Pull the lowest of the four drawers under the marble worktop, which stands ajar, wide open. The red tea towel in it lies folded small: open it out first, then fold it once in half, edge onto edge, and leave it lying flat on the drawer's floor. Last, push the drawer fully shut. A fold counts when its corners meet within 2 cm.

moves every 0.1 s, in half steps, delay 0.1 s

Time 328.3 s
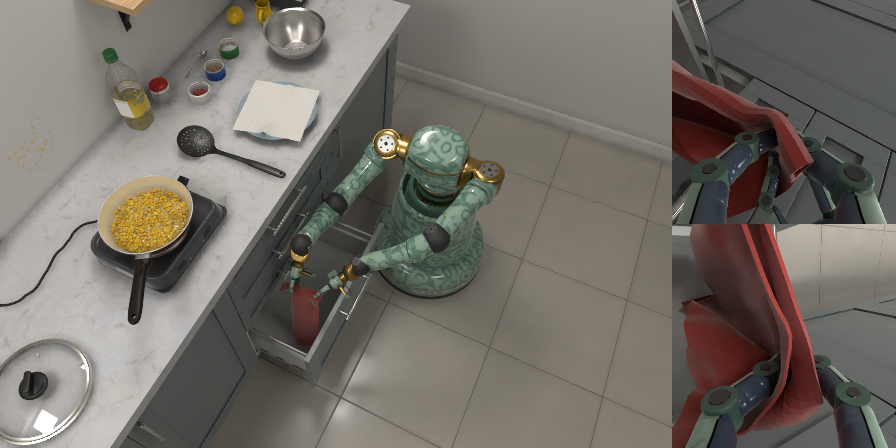C557 R448904446480585451460447425000t500500597i500507599e482890520 L466902439418540458479412457000t500503597i500494597e558858466

L503496499498500499500
hold
hold
hold
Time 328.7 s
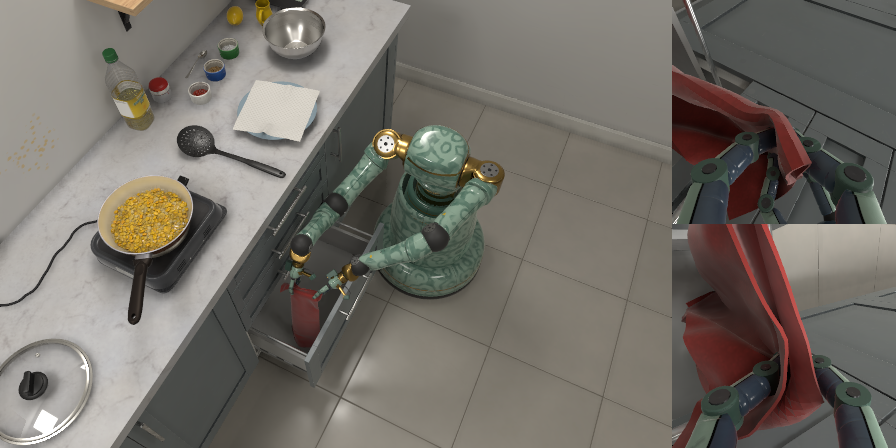C557 R447904446480585451459447426000t500500597i500507599e482890520 L465902439419540458479412458000t500503597i500494597e558858467

hold
hold
hold
hold
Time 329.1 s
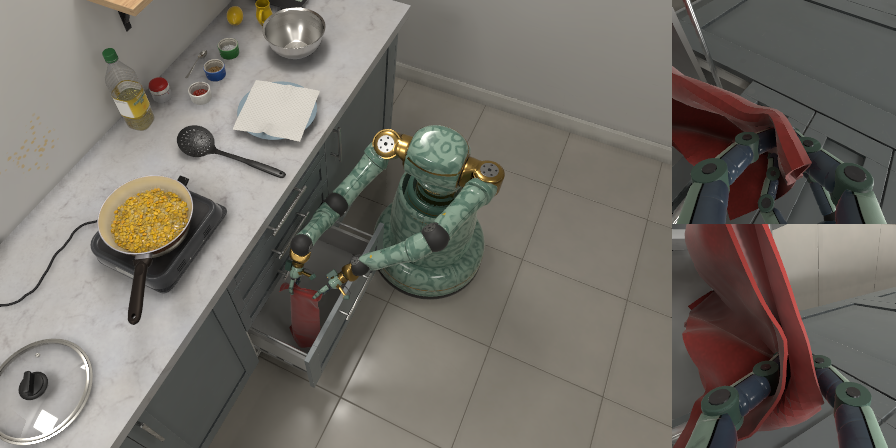C557 R447904446480585451459447426000t500500597i500507599e482890520 L465902439419540458479412458000t500503597i500494597e558858467

hold
hold
hold
hold
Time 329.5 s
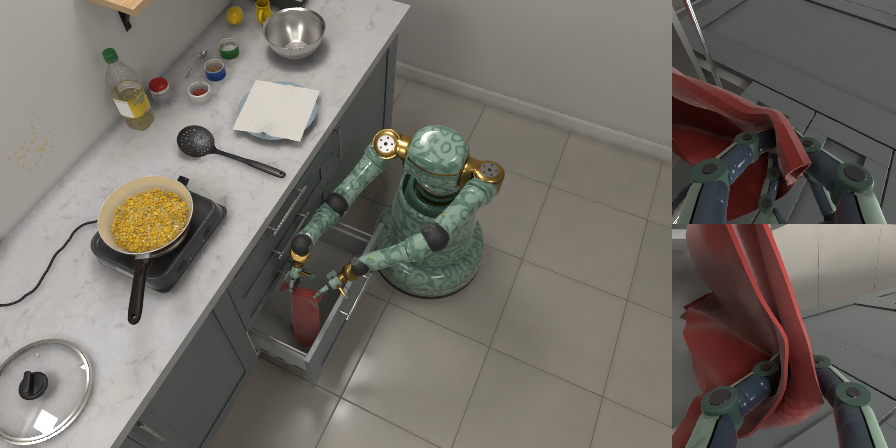C557 R447904446480585451459447426000t500500597i500507599e482890520 L465902439419540458479412458000t500503597i500494597e558858467

hold
hold
R502498501
hold
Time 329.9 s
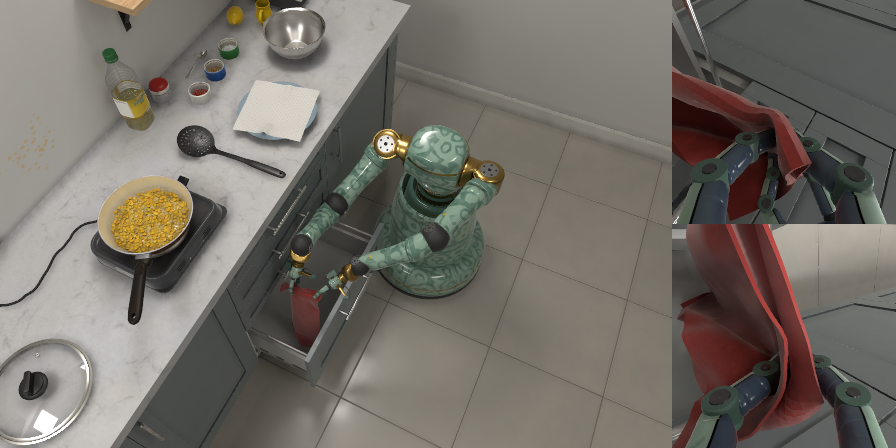C557 R447904446480585451459447426000t500500597i500507599e482890520 L465902439419540458479412458000t500503597i500494597e558858467

hold
hold
hold
hold
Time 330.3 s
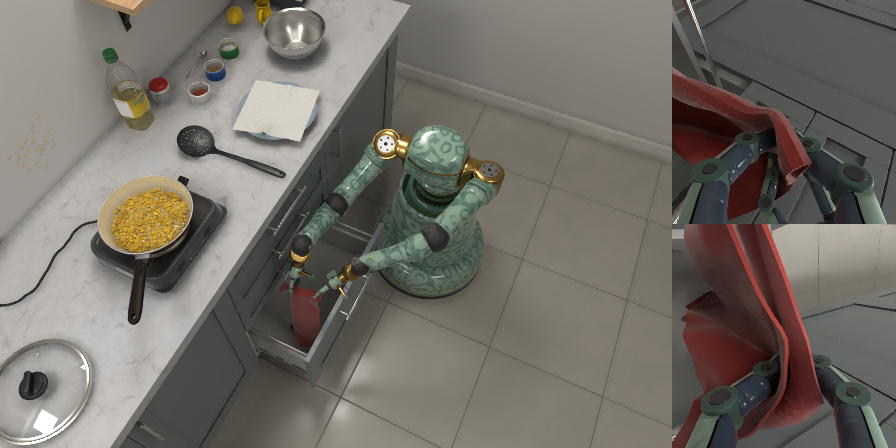C557 R447904445480585451459447426000t500500597i500507599e482890520 L465902439419540458479412458000t500503597i500494597e558858467

hold
hold
hold
hold
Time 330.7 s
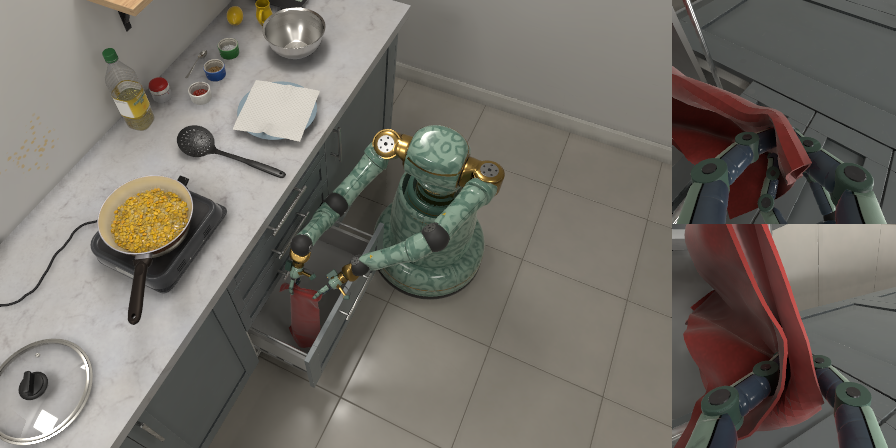C557 R447904445480585451459447426000t500500597i500507599e482890520 L465902439419540458479412458000t500503597i500494597e558858467

hold
hold
hold
hold
hold
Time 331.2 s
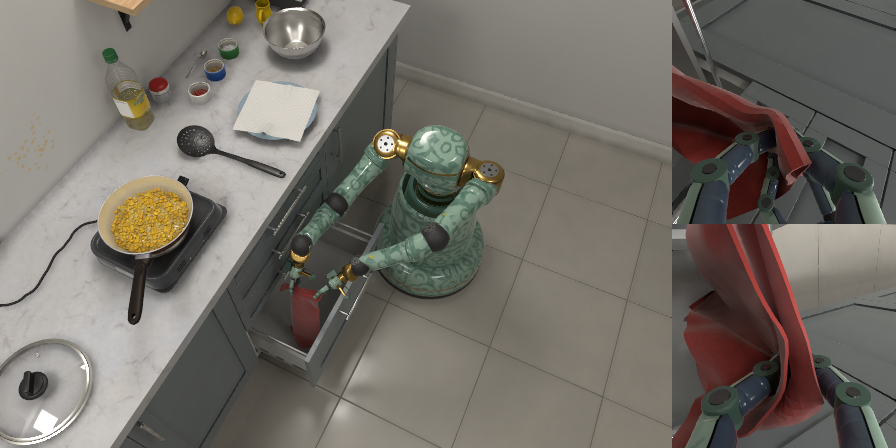C557 R447904445480585451459447426000t500500597i500507599e482890520 L465902439419540458479412458000t500503597i500494597e558858467

hold
hold
hold
hold
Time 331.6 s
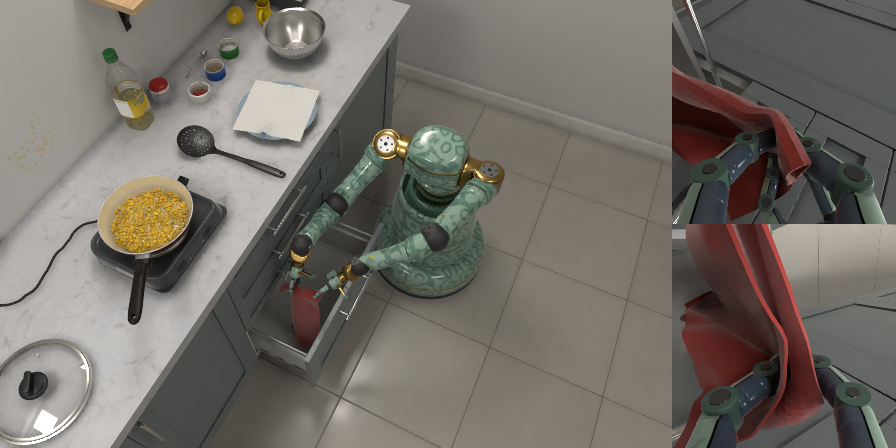C557 R447904445480585451459447426000t500500597i500507599e482890520 L465902439419540458479412458000t500503597i500494597e558858467

hold
hold
hold
hold
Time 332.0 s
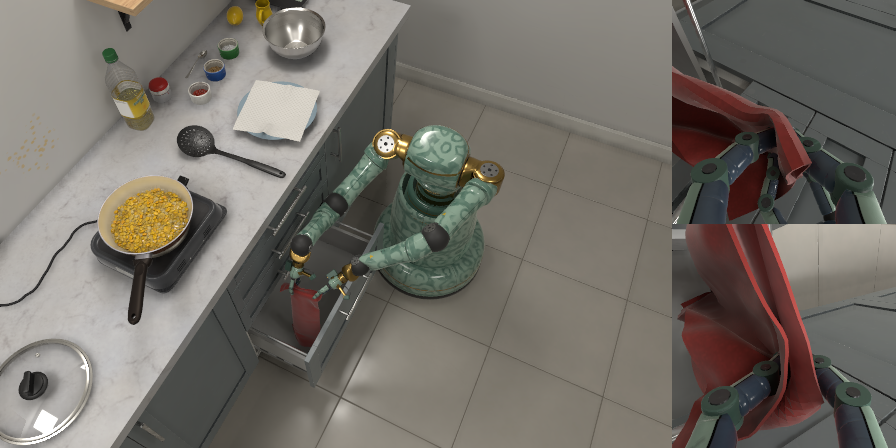C557 R447904445480585451459447426000t500500597i500507599e482890520 L465902439419540458479412458000t500503597i500494597e558858467

hold
hold
hold
hold
hold
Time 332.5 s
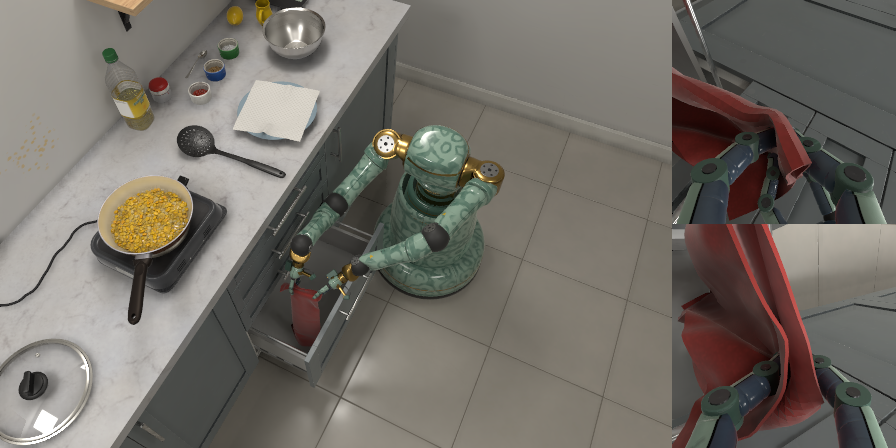C557 R447904445480585451459447426000t500500597i500507599e482890520 L465902439419540458479412458000t500503597i500494597e558858467

hold
hold
hold
hold
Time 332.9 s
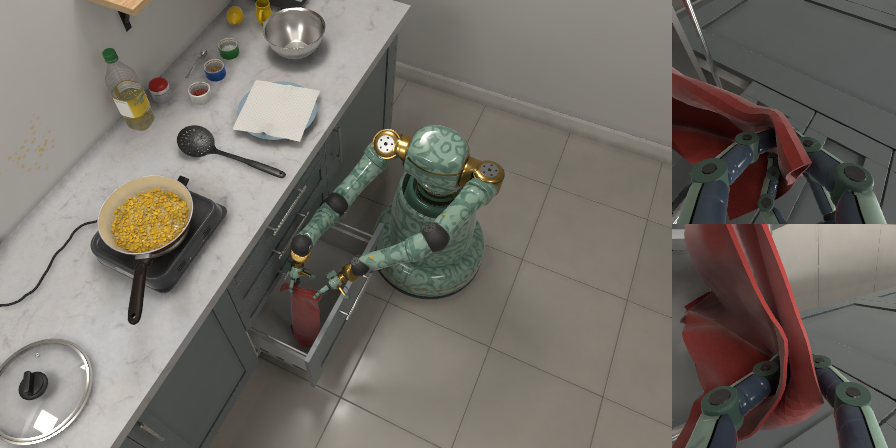C557 R447904445480585451459447426000t500500597i500507599e482890520 L465902439419540458479412458000t500503597i500494597e558858467

hold
hold
hold
hold
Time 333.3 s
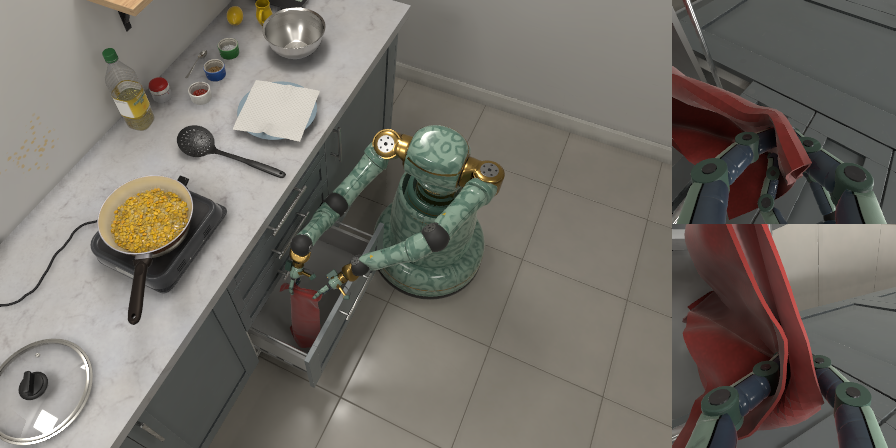C557 R447904445480585451459447426000t500500597i500507599e482890520 L465902439419540458479412458000t500503597i500494597e558858467

hold
hold
R493498492500494509500 L497498494497502501500
R482498479501486516500 L489500487496502503500
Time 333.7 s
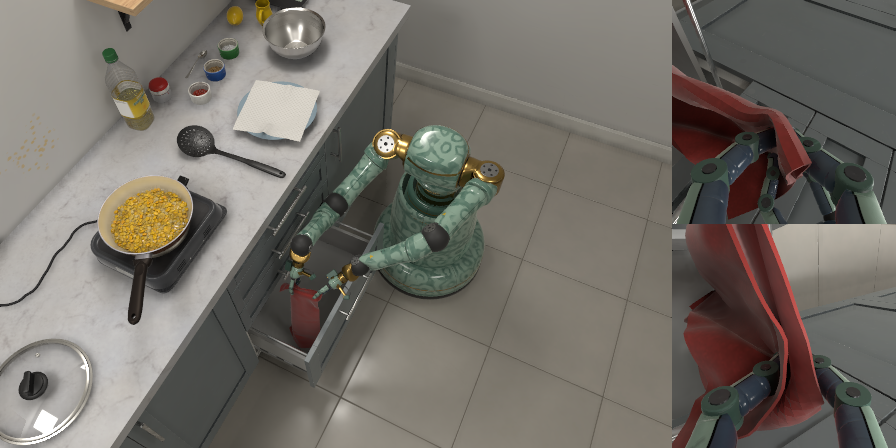C557 R447904445479584450462446425000t500500597i500507599e482890520 L465902438418539458479411459000t500503597i500494597e557859467

R477500470500482518500 L485502485494500503500e482536522
R478502465498482517500 L485504485494500503500e481542528
R484512474498482517500 L489514490494500503500
R491522486498484512500 L496524500
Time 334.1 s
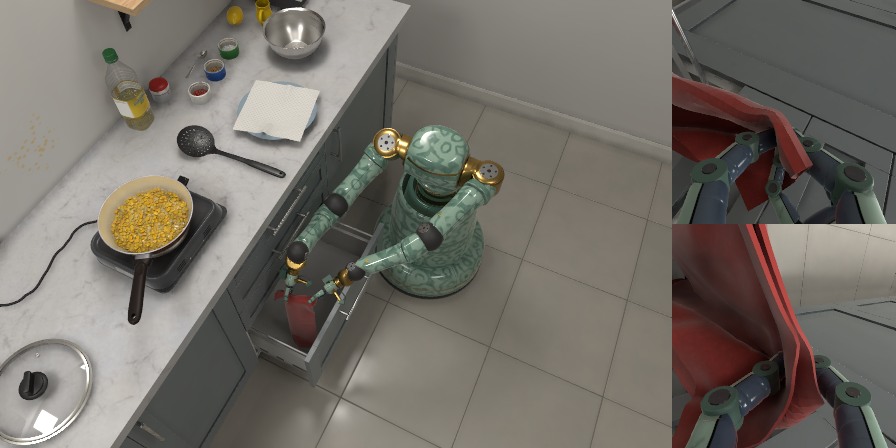C557 R442905438475581446479441422000t500499597i500506599e482885515 L461904435417536457481409463000t500503597i500494597e553866472

R500540504502492505500 L504538514
R509550521504498500500 L514548525503500499500
R518548539510500494500 L523548537509500496500
R527546552517504489500 L528544549513500493500
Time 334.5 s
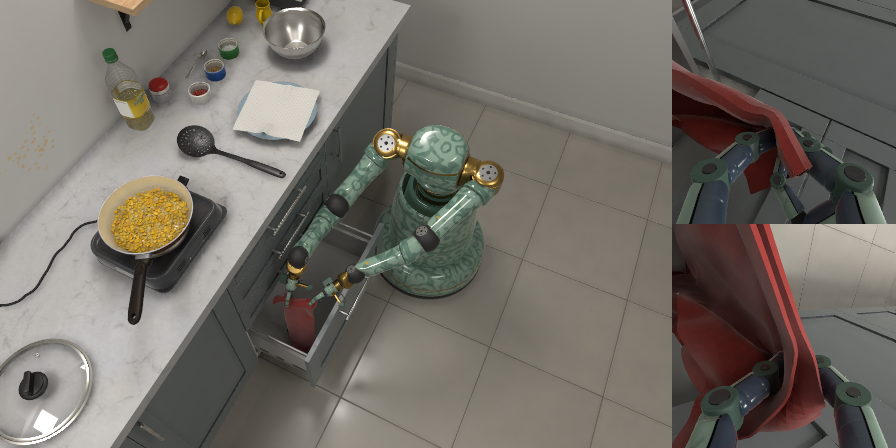C557 R443916441477582448483444419000t500500597i500507599e483890519 L462914440418538457480411460000t500503597i500494597e554872473

R529548561519508485500 L532544551516500491500
R530550563521510482500 L530546550519500490500
R530550563524512481500 L528548549522500489500
R529550561523512483500 L529548544522500489500
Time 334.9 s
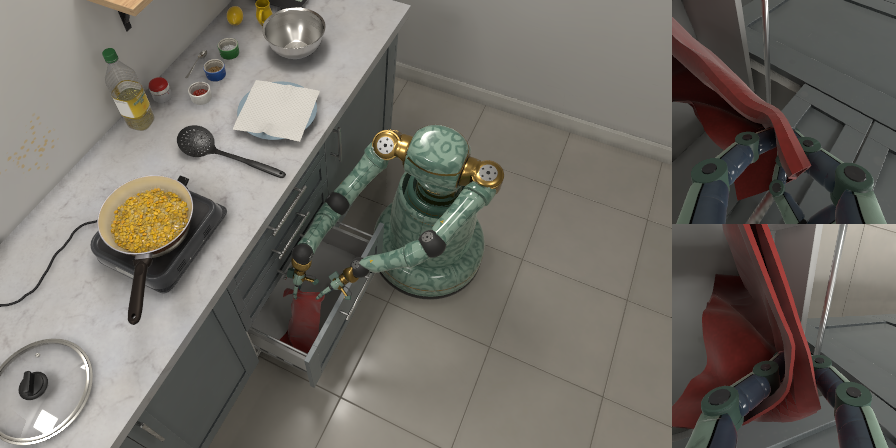C557 R449927455485592464471461413000t500500597i500507599e484897527 L468925450421549463473419448000t500503597i500494597e558874470

R525550552519512485500 L525546538519500490500
R521546545516514486500 L520542531519500490500
R515534535515512488500 L514532525515500492500
R510522523512510490500 L509520516510500494500
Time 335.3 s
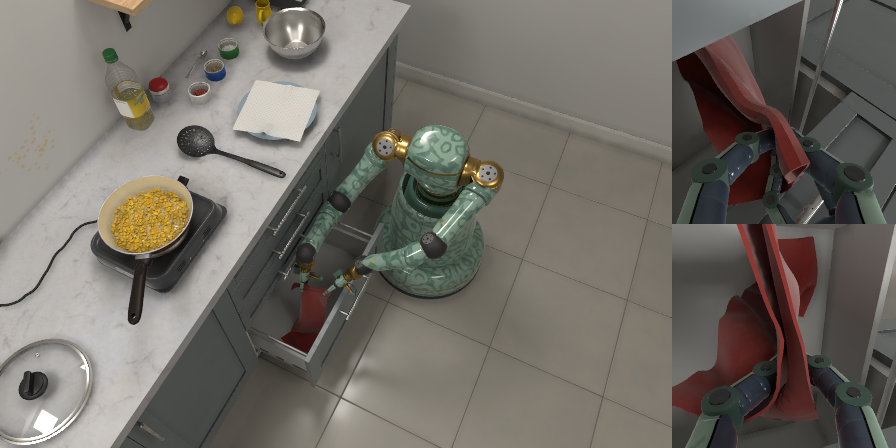C557 R453937464492597477460476412000t500500597i500507599e485901531 L472934458425559471468429438000t500503597i500494597e559876470

R508514515507506495500 L506512510506500497500
R506506510506502497500 L506504506505500498500
L505500503
hold
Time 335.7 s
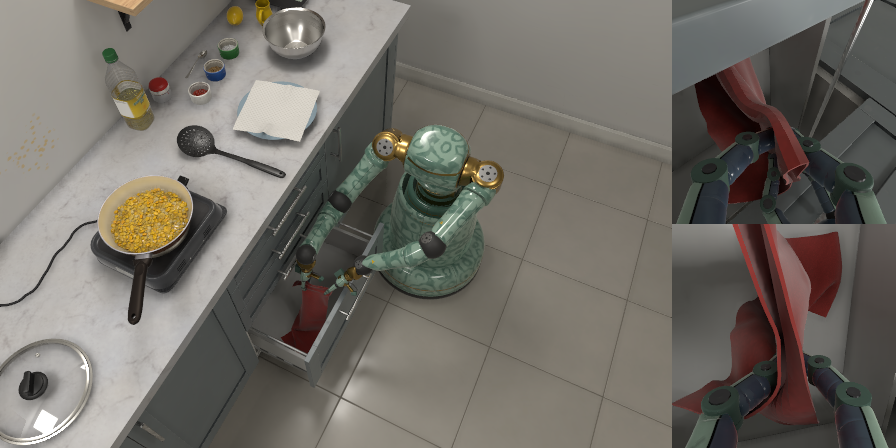C557 R455939467494598482457481412000t500500597i500507599e486901531 L472936459426562473467432435000t500503597i500494597e558876471

R502498501
hold
hold
hold
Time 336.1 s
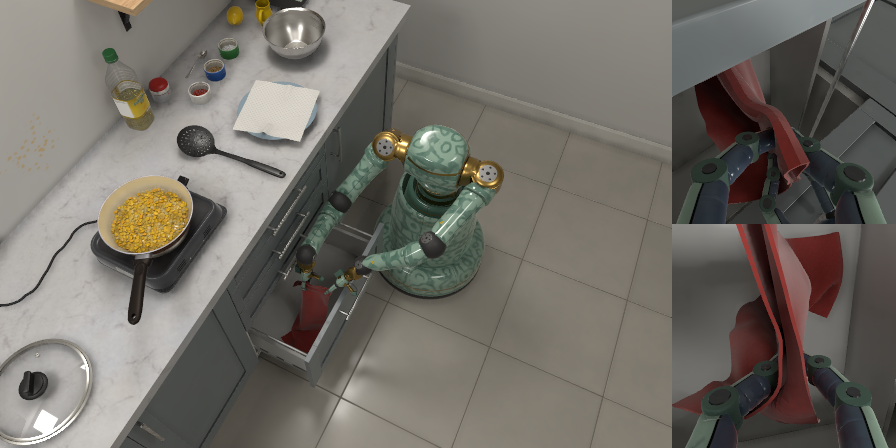C557 R455939467494598482457481412000t500499597i500507599e486901531 L472936459426562473467432435000t500503597i500494597e558876471

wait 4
R501498503t500518488i500470479
Rt500514492i500475485
Rt500512494i500479489
Rt500510495i500482491
Rt500508496i500484492
R499498502t500507496i500485493
R496498503501500503500t500506497i500486494
R495496504502500505500i500487494
R493496505503502506500t500506498i500488495
R492498507503502506500t500505498
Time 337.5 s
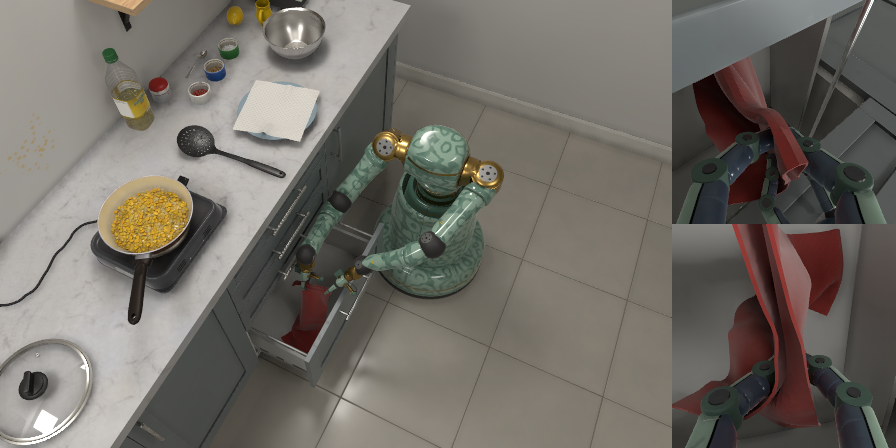C557 R454939467492598482458481411000t500499597i500507599e485901531 L472936459426562473467432435000t500503597i500494597e558876471

R492498507503502508500i500489495
R489498508503502508500
R489498508503502506500
R489498508503502506500
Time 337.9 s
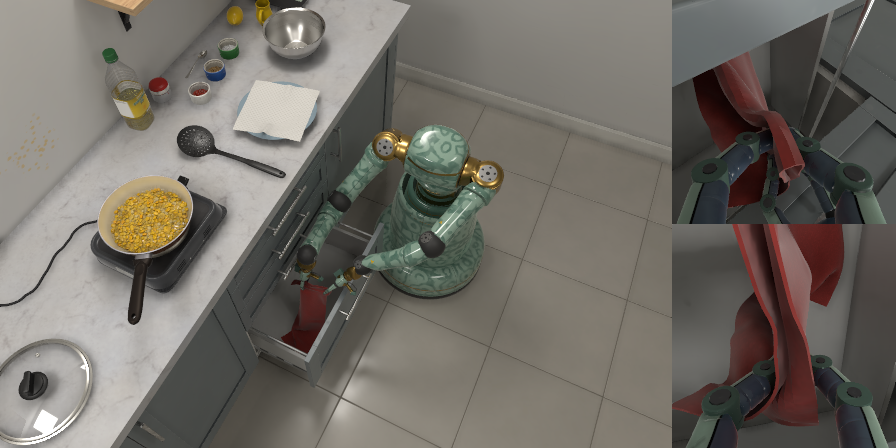C557 R453939468488598484458481411000t500499597i500508599e485901531 L472936460426562474466432435000t500503597i500494597e558877472

R489498508503502506500i500489496
Rt500504498
hold
hold
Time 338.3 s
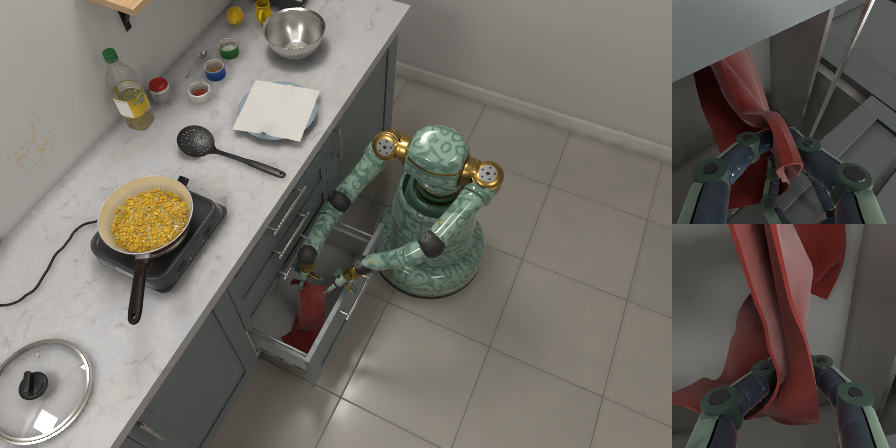C557 R452939468486598486458481411000t500498598i500507599e485901531 L471936460426562474466432435000t500503597i500494597e558877472

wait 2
R498498504t500507497i500487495
R502498501t500513493i500479488
R505500498503502504500t500519488i500470480
R508498497t500522485i500467475 L508496497
R504498500501500503500i500467475
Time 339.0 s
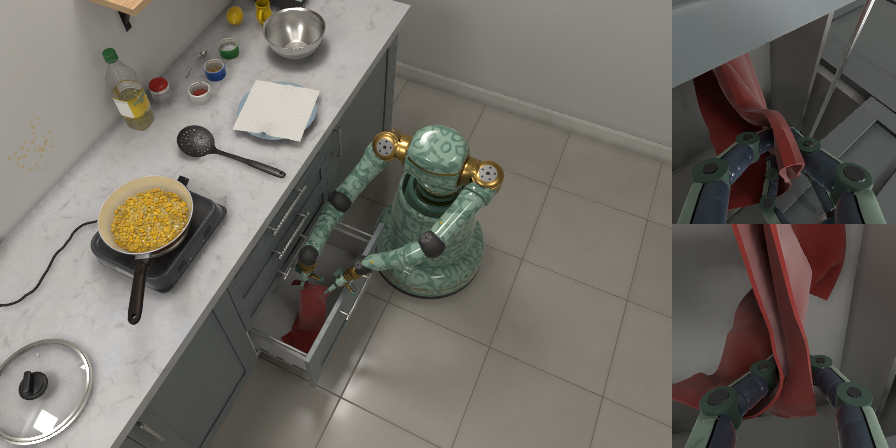C557 R453939467484598487458481411000t500498597i500507599e486901531 L472936459426562473467432435000t500503597i500494597e558877471

hold
hold
hold
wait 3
R497488492 L503488490496500503500
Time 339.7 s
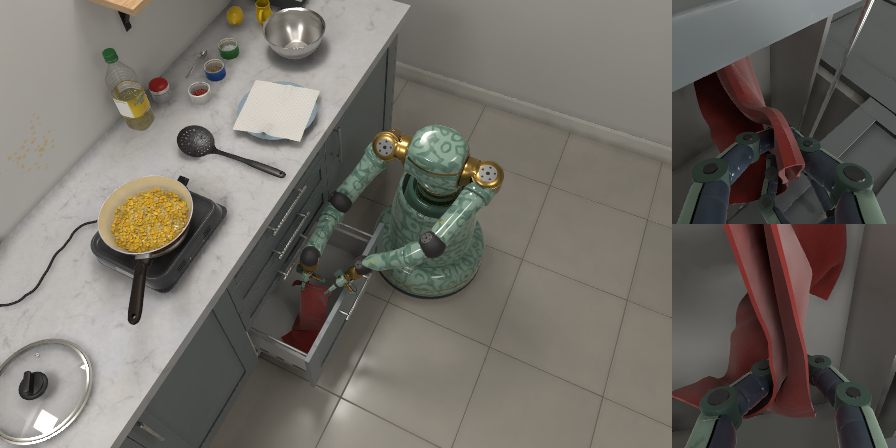C557 R454939467484598487458481411000t500498597i500507599e486902531 L472936459426562473467432435000t500503597i500494597e558876471

R494480481499500502500 L501480480493502505500
R494476477 L501476478493502505500
R493476478499500502500 L499476477493502505500
R493476478498498504500 L499474477492500507500
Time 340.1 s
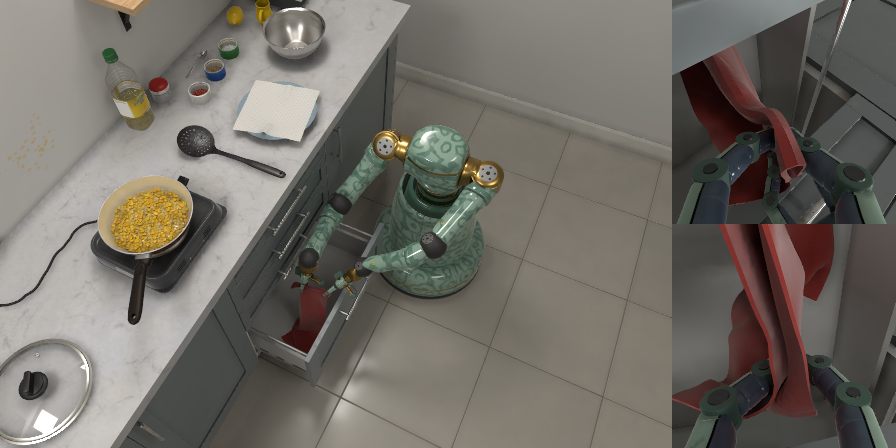C557 R452935462483598486459480411000t500498597i500507599e485898526 L471932455424558471468428439000t500503597i500494597e559875470

R494476477 L499474477492500507500
R492474476497500501500 L501476478491502504500
R492474477497500501500 L501476478491502504500
R493474478496498503500 L499474477492500507500
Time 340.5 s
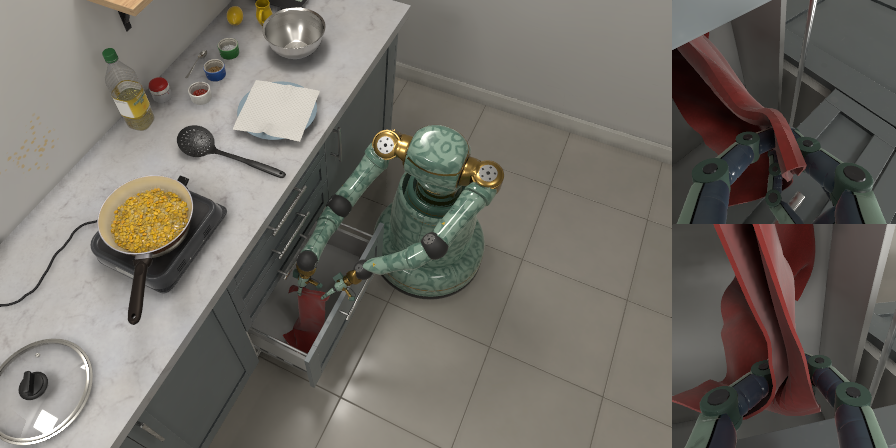C557 R451930457483597484460478411000t500498597i500507599e485894521 L470928450421553469470423444000t500503597i500494597e559874469

R495476479 L499474477492500507500
R496476478496498503500 L501476478491500504500
R494474477495498504500 L501474478491500504500
R493474478495498504500 L501474478491500504500
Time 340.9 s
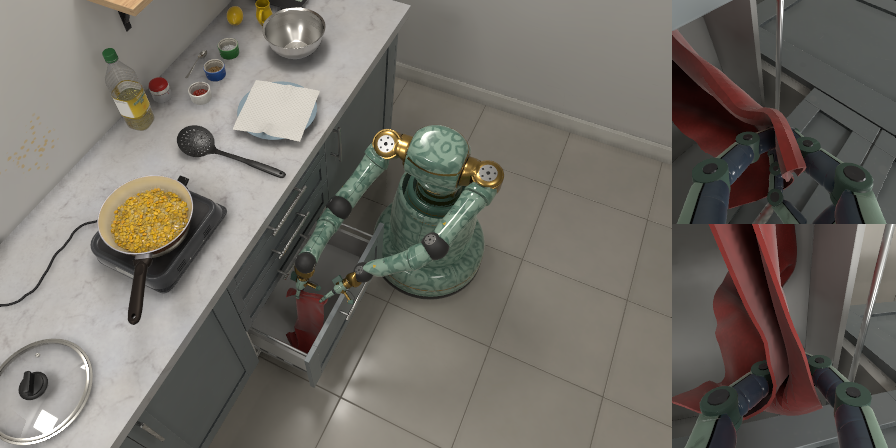C557 R450926451481596481462475411000t500498597i500507599e485890517 L469923445419548466473418449000t500503597i500494597e560874468

R495474479495498504500 L501474478491500504500
R495474479495498504500 L501474478490500506500
R493476478496498503500 L501476478492500507500
R494478481496498503500 L501478480493500505500
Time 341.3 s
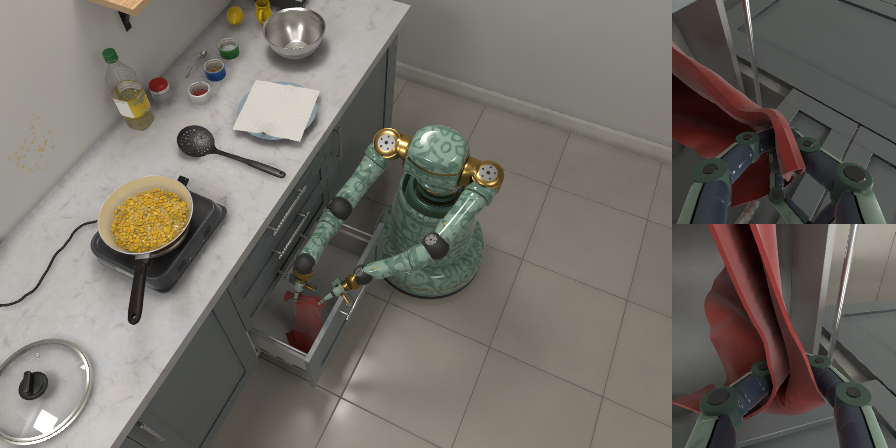C557 R448921446480595478464472411000t500498597i500507599e486885512 L468918440417543463476414454000t500503597i500494597e560873468

R497480485496498503500 L501480485494500503500
R499486493 L503486490
R500494500499500502500
hold
